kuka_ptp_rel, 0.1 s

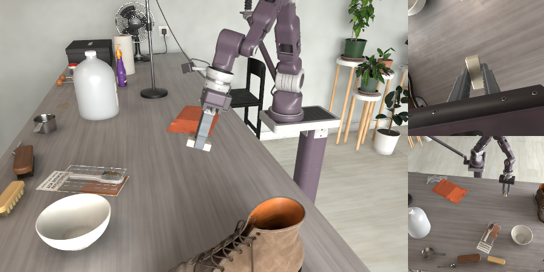R joints -48 27 -1 100 -15 41 68, 489 269 144, 30 5 -95, -17 -98 -11, 23. Camera 631 966 510, -19 -88 -44, -98 22 0

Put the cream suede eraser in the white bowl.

PTP_REL {A1 -0.44, A2 1.37, A3 -1.45, A4 -0.54, A5 -2.66, A6 -3.62, A7 -0.65}
GRIP(12.5)
